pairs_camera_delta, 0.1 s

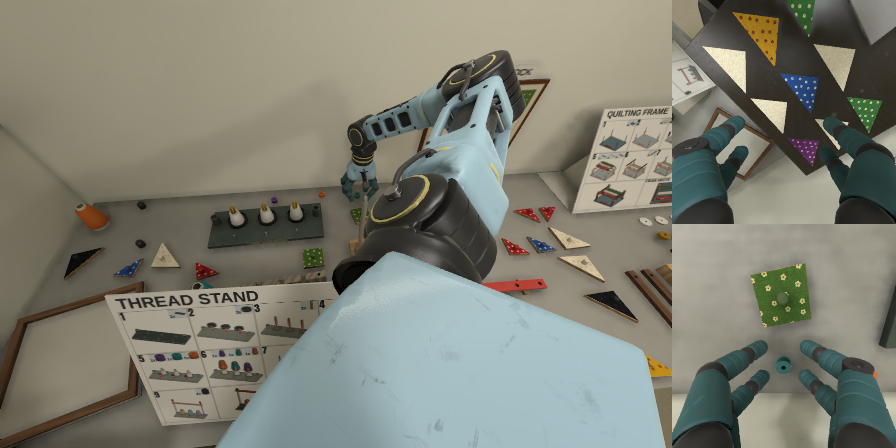R 72 -98 830, 0 60 80, -100 8 -6, 33, tips 18 -24 131, 19 24 131, -19 24 131, -19 -24 131. L -483 345 137, 0 61 79, -55 66 -51, 80, tips 18 48 131, 19 -48 131, -19 -49 131, -19 48 131. Base. Head -64 52. Camera 633, 0 -61 -79

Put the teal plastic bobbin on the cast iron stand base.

R: position x=+0 y=+5 z=+8 grip=-2 thumb thumb_x=+0 thumb_y=+1 thumb_z=+0 index index_x=+0 index_y=-1 index_z=+0 middle middle_x=+0 middle_y=-1 middle_z=+0 ring ring_x=+0 ring_y=+1 ring_z=+0 | L: position x=+0 y=+0 z=+0 grip=+1 thumb thumb_x=+0 thumb_y=+0 thumb_z=+0 index index_x=+0 index_y=+0 index_z=+0 middle middle_x=+0 middle_y=+0 middle_z=+0 ring ring_x=+0 ring_y=+0 ring_z=+0 | base forward=+0 left=+0 turn_left=+0.0
